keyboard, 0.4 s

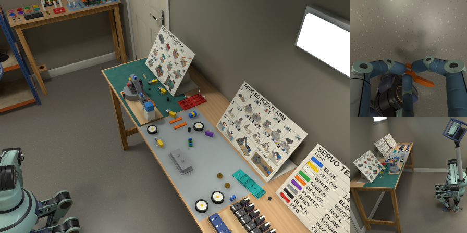R -1019 1914 892, 0 100 -1, 58 1 82, 14, tips 0 -14 131, 14 6 133, -14 6 133. Base. Camera 2008, -1 70 71, 100 1 0

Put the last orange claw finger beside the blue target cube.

> d3 r23 w5 x14
